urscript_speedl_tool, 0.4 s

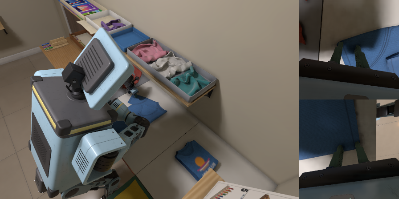R -278 1055 716, 0 100 0, -77 0 -64, 32. L -89 1052 967, 20 97 17, 64 0 -77, 32. Base. Camera 1831, 3 75 66, 100 -3 0

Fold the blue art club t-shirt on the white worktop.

speedl(in_tool([0.000, -0.002, 0.009, 0.00, 0.02, 0.00]), a=5) # right
rq_move(180) # right
speedl(in_tool([0.001, 0.000, 0.014, 0.00, 0.00, 0.00]), a=5) # left
rq_move(181) # left
set_base([0.000, 0.000, 0.000])
